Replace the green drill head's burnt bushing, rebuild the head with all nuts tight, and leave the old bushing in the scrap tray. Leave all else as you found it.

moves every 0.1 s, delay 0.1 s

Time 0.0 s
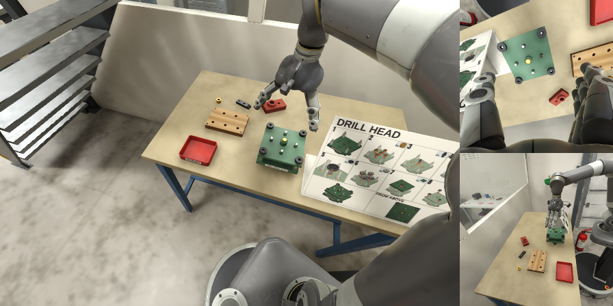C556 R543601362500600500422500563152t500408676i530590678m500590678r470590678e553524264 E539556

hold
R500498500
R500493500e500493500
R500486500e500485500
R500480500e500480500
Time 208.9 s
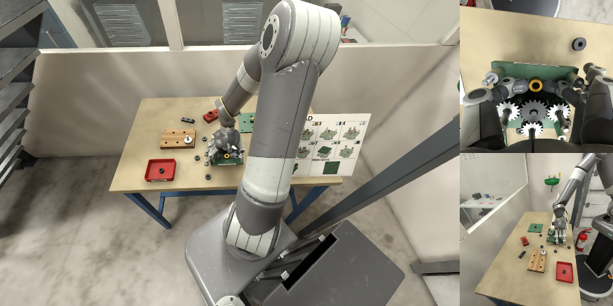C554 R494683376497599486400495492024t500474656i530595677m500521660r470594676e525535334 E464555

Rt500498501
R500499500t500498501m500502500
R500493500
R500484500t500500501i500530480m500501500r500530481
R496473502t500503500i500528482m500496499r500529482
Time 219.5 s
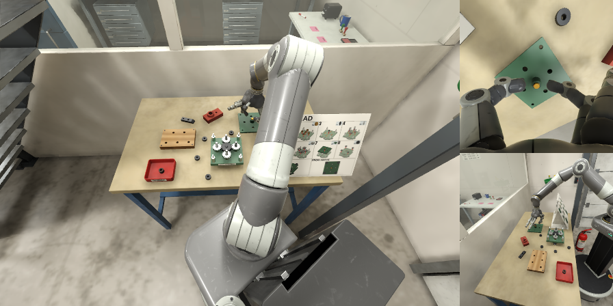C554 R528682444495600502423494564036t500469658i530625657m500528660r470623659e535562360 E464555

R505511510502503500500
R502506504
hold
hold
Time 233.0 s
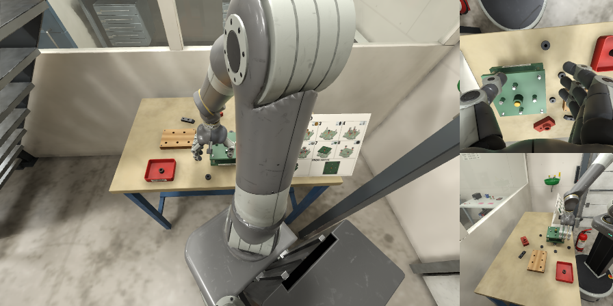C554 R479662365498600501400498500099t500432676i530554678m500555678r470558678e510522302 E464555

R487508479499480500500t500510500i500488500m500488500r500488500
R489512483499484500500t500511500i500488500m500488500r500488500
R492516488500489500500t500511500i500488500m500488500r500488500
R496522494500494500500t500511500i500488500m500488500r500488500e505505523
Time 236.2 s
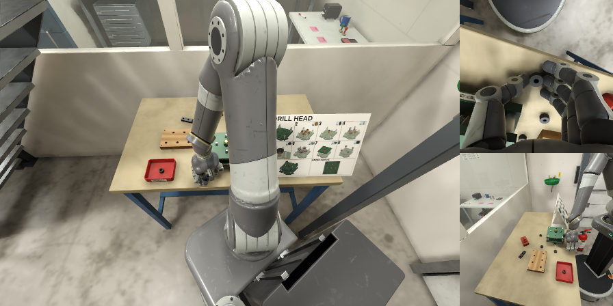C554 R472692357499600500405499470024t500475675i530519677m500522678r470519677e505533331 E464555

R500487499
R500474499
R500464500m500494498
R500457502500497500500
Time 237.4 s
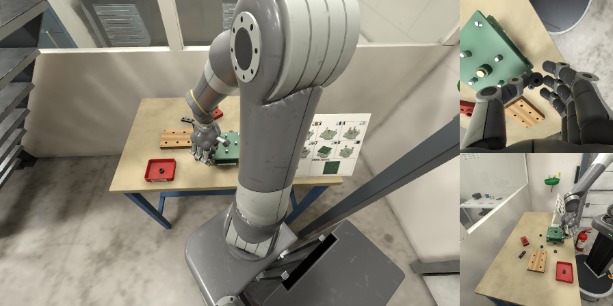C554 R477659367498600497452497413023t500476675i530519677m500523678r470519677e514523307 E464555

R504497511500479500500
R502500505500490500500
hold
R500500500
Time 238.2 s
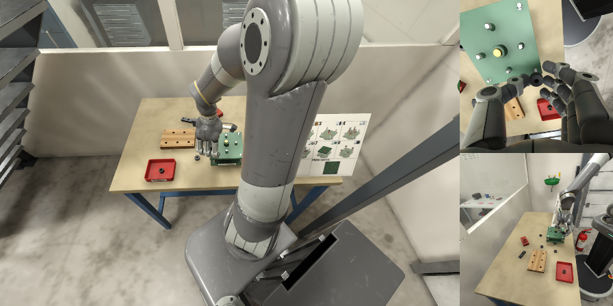C554 R479658372499600497477497403023t500476675i530519677m500523678r470519677e516524309 E464555

R500510500
R500513501t500505499
R500514501i500499500r500499500
R500512500m500492498
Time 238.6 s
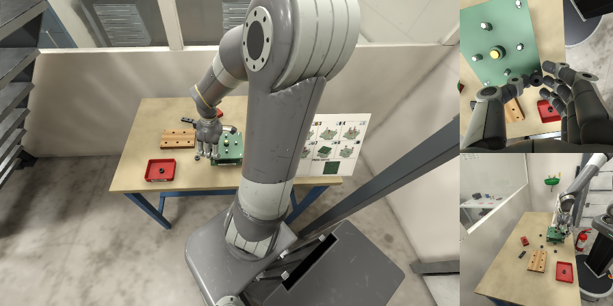C554 R479663372499600497477497403023t500476675i530518677m500523678r470518677e517525314 E464555

R500509500i500499500r500499500
R500506500500500500500m500492497r500499500
hold
R500501500i500499500
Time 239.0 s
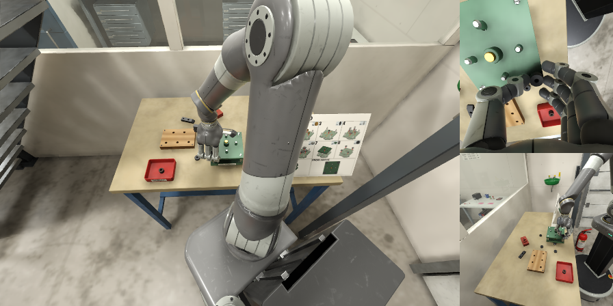C554 R479666372499600496477496403023t500476675i530518677m500522678r470517677e518526317 E464555

R500501500500503500500
R500501500501521499500
R500501500502540499500m500492498
R500500499502547499500
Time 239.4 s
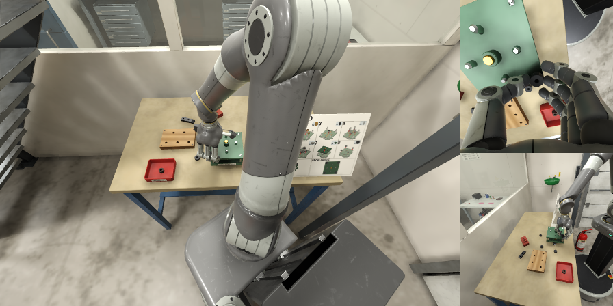C554 R479666372499600498448498415023t500476675i530517677m500523678r470517677e516526315 E464555

R500500499501548499500
R500501500501548499500
R500501500501550499500
R500500500500551500500
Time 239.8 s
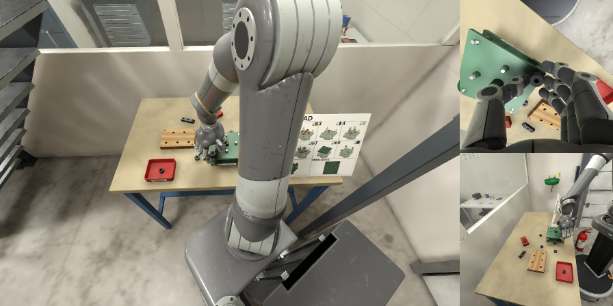C554 R479666372500600500404500473023t500476676i530517677m500522678r470517677e512525313 E464555

R500500500500551500500e498500500
R500501500500550500500
R500501500500549500500
R500500500500549500500
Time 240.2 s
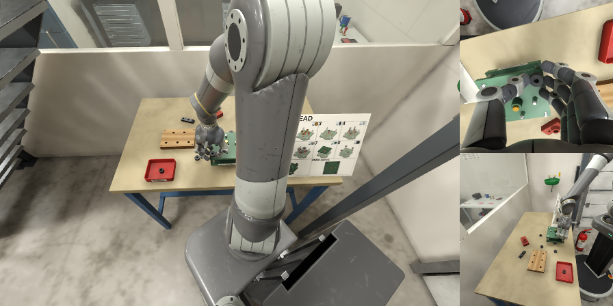C554 R479666372500600500408500539023t500476676i530517677m500522678r470517677e510525312 E464555

R500501500500549500500
R500501500500549500500
R500500500500550500500
R500500500500550500500
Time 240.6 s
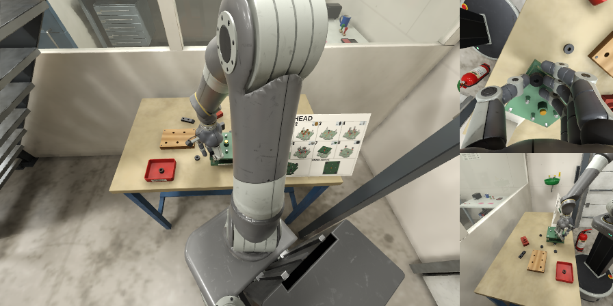C554 R479666372500600500460500592023t500476676i530517677m500522678r470517677e508524311 E464555

R500501500500549500500
R500501500500549500500
R500500500500549500500
R500501500500550500500
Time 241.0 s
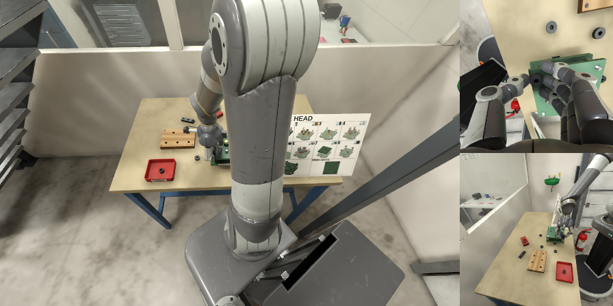C554 R479666372500600500535500594023t500476676i530517677m500522678r470517677e506524311 E464555

R500501500500550500500
R500500500500549500500
R500500500500549500500
R500501500500549500500
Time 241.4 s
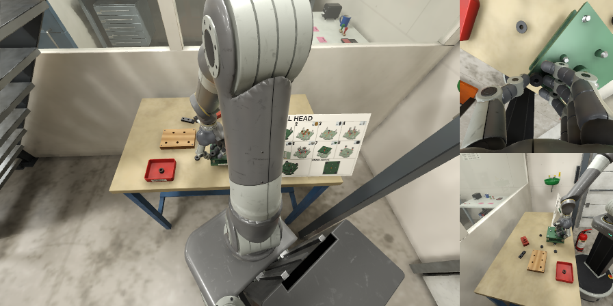C554 R479666371500600500590500544023t500476676i530517677m500522678r470517677e504524310 E464555

R500501500500550500500
R500500500500550500500
R500500500500549500500
R500501500500549500500e499501501
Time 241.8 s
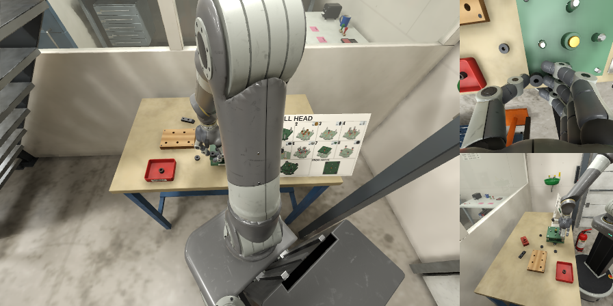C554 R479666371500600500595500470023t500476676i530517677m500522678r470517677e502524309 E464555

R500501500500549500500
R500500500500541500500
R500500500500525500500
R500501500500513500500
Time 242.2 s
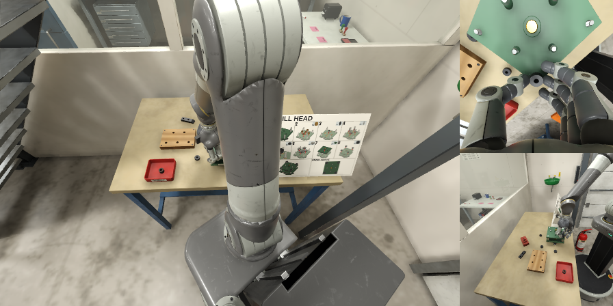C554 R479666371500600500557500418023t500476676i530517677m500522678r470517677e502524309 E464555

R500501500500508500500
R500500500500507500500
R500500500500507500500
R500501500500508500500
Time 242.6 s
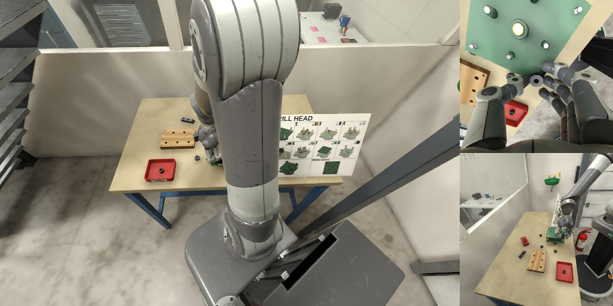C554 R479666371500600500544500410023t500476676i530517677m500522678r470517677e501524309 E464555

R500501500500508500500
R500500500500507500500
R500500500500507500500
R500500500500508500500
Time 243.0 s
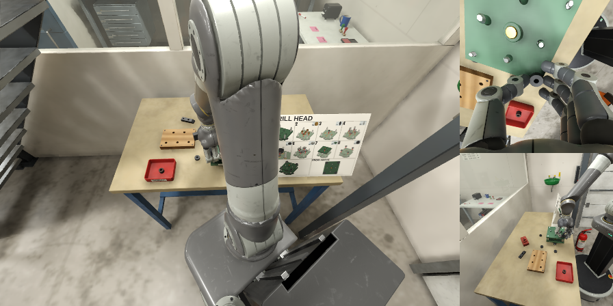C554 R479666371500600500535500406023t500476676i530517677m500522678r470517677e501524309 E464555

R500501500500508500500
R500501500500508500500e491501498
R500501500500508500500e485501495
R500500500500506500500
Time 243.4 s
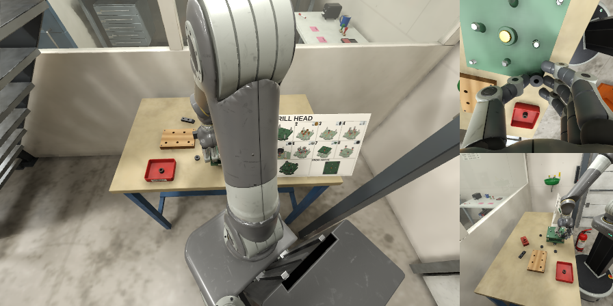C554 R479666372500600500523500403023t500476676i530517677m500522678r470517677e498524308 E464555

hold
hold
hold
Rt500504499m500494498
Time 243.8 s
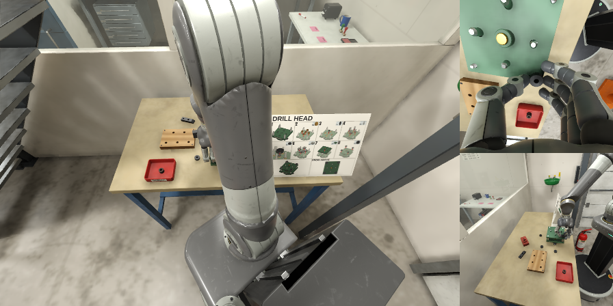C554 R479666372500600500519500402023t500476676i530517677m500522678r470517677e497524307 E464555

R500501500t500501500m500498500
Rt500499500i500501500m500501500r500501500
R500500500500496500500t500498500i500503500m500502500r500503500
R500500500500479500500t500496500i500504500m500504500r500504500
R500500500500460500500i500504500r500504500
R500500500500452500500m500502500
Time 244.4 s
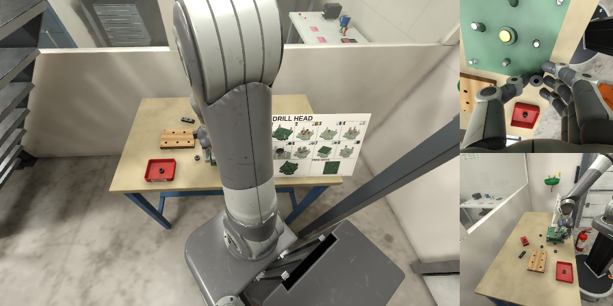C554 R479666371500600499541499409029t500473676i530520677m500525678r470519677e498524308 E464555

R500500500500451500500t500499500i500504501r500505501
R500500500500451500500i500504501
R500500500500451500500i500504501r500504501
R500500500500451500500
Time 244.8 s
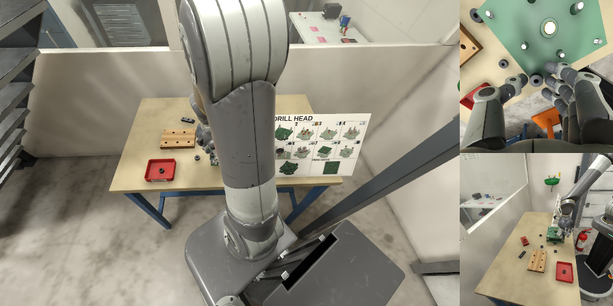C554 R479666371501600500596499470032t500471676i530524678m500526678r470524678e499524308 E464555

R500500500500450501500
R500500500500451501500i500501500r500501500
R500500500500451500500
R500500500500451500500
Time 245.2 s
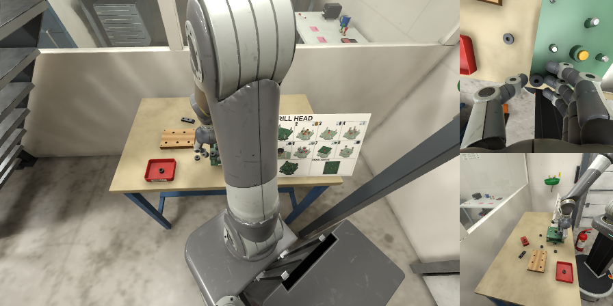C554 R479667372500600500593500536032t500471676i530525678m500526678r470525678e501524309 E464555

R500500500500451500500
R500500500500451500500
R500500500500451500500
R500500500499450500500
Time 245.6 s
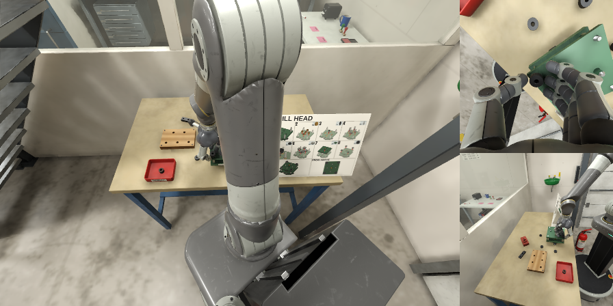C554 R479667372500600500534500594032t500471676i530526678m500526678r470526678e503524309 E464555

R500500500499451500500
R500500500500451500500
R500500500500451500500
R501500500500451500500
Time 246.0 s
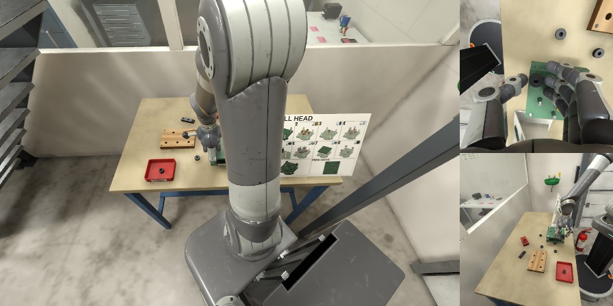C554 R479667372500600500460500592032t500471676i530526678m500526678r470526678e504524310 E464555

R501500500500450500500
R500500500500450500500
R500500500500451500500
R500500500499451500500
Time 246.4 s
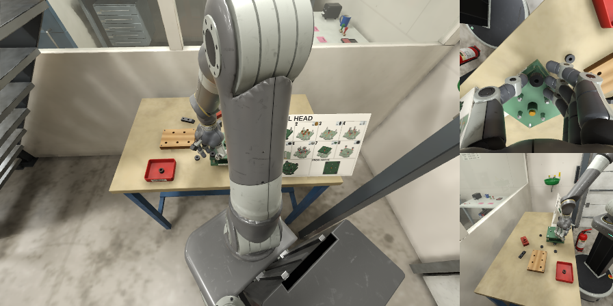C554 R479667372500600500411500547032t500471676i530526678m500526678r470526678e506524311 E464555

R500500500499451500500
R500500500500451500500
R500500500500451500500
R500500500500451500500
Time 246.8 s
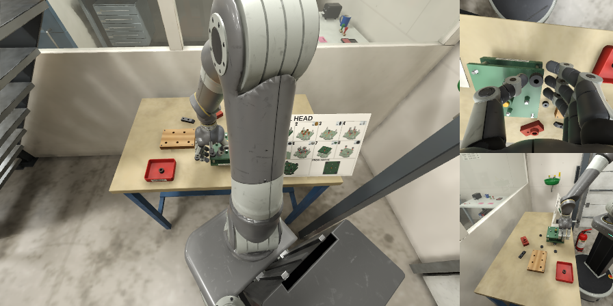C554 R479667371500600500407500464032t500471676i530526678m500526678r470526678e507525311 E464555

R500500500500451500500
R500500500500451500500t500505500i500496500m500495500r500495500
R500500500500451500500
R500500500500457500500t500505500i500496500m500495500r500495500
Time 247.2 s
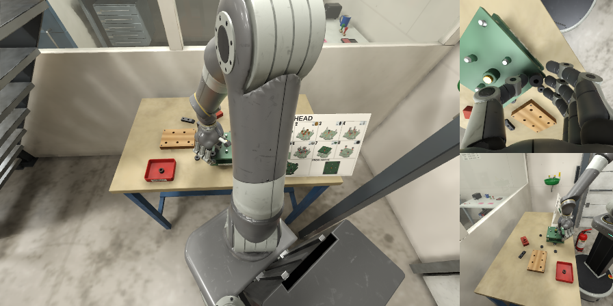C554 R479667372500600500449500414028t500473676i530524678m500524678r470524678e509525312 E464555

R500500500500476500500t500501500i500501500m500499500r500499500
R500500500500499500500t500505498i500499499m500497498r500499499
R500500500500525500500t500509497i500497499m500495498r500497499
R500500500500543500500t500511496i500495499m500493498r500496498
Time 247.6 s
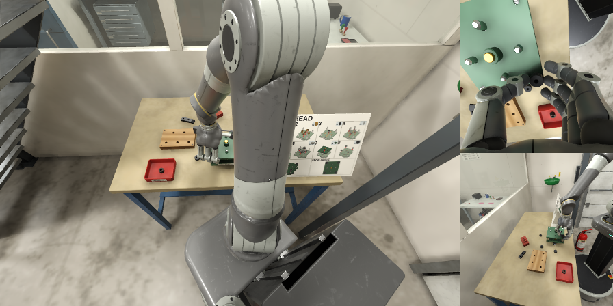C554 R479667372500600500462500408024t500476676i530522677m500523678r470520677e509525312 E464555

R500500500500549500500
R500500499500550500500t500510496i500497499m500492498r500496499
R499499499500550500500t500510497m500491498
R499499499500549500500i500498500
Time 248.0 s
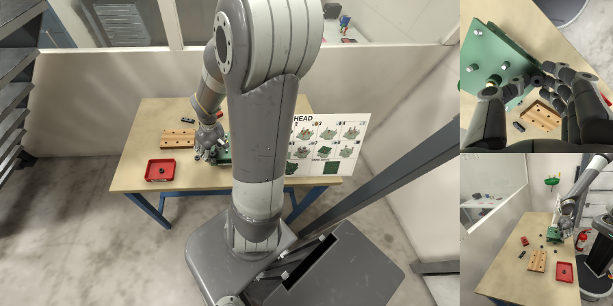C554 R479667372500600500409500460023t500477675i530518676m500523678r470516676e507525311 E464555

R499500499500549500500
R499500500500550500500
R499500500500550500500
R499500500500549500500
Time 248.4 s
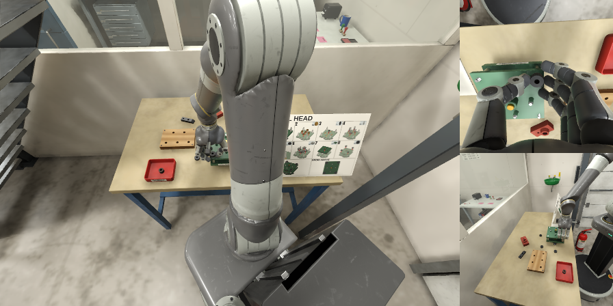C554 R479667371500600500403500525023t500477675i530516677m500523678r470515676e505524311 E464555

R499500500500549500500
R499500500500549500500
R499499501500549499500
R499499501500550499500
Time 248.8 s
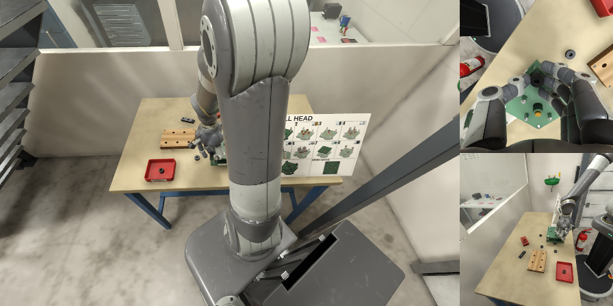C554 R479667371500600499455501589023t500477676i530516677m500523678r470515676e503524310 E464555

R499500501501549500500
R500500501501549500500
R500499501500550500500
R500500501500549500500t500511497i500499500m500490497r500499500
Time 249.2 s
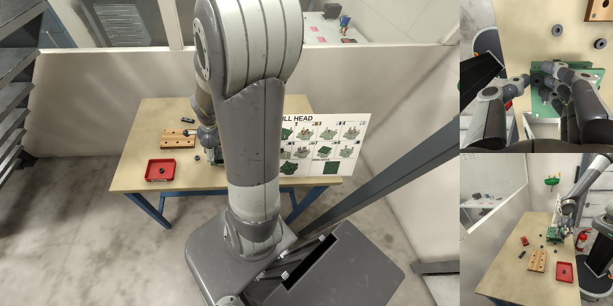C554 R479667371500600500530500596023t500477676i530516677m500524679r470515676e502524309 E464555

R500500501500549500500
R500500501500549500500
R501500501500549500500t500509497m500491498
R501500501500550500500t500507498i500502501m500492498r500501501
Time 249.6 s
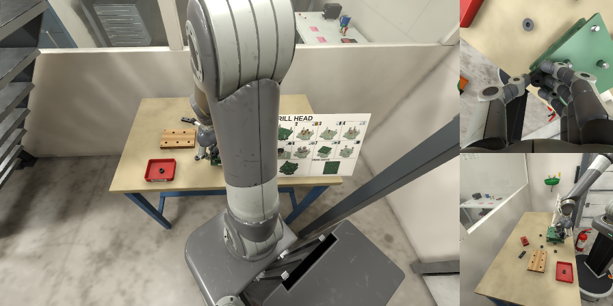C554 R479667371500600500582500557022t500478676i530515677m500524679r470514676e500524309 E464555

R501500501500550500500t500505498m500493498r500502501
R501500501500549499500t500504498i500503500r500503501e499500500
R501500500500549499500t500503499m500494499
R501500500500550500500i500502500m500493498
